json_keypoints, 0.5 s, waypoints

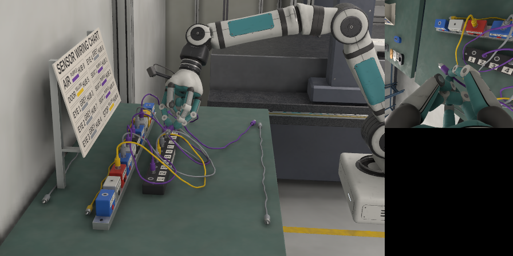R 663 188 198, 22 56 -80, -60 -56 -56, 22, tips 0 23 109, 9 -2 144, -16 -18 82, -5 9 144, -23 -7 146. Base. Camera 475 1664 738, 9 -93 -35, -100 -10 2
{"arm": {"points": [637.0, 120.3, 293.9, 676.0, 199.7, 210.1, 650.5, 175.9, 186.3], "thumb": [0.0, 23.3, 109.4], "index": [9.4, -1.6, 144.1], "middle": [-15.7, -18.2, 81.8], "ring": [-4.8, 8.7, 144.4], "little": [-22.7, -7.5, 146.3]}, "base": [0.0, 0.0, 0.000]}

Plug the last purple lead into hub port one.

{"arm": {"points": [646.1, 164.9, 305.8, 689.1, 206.5, 199.9, 676.6, 170.8, 188.2], "thumb": [0.0, 27.8, 100.2], "index": [3.1, 2.2, 139.9], "middle": [-12.6, -16.7, 93.2], "ring": [1.2, 4.3, 140.1]}}
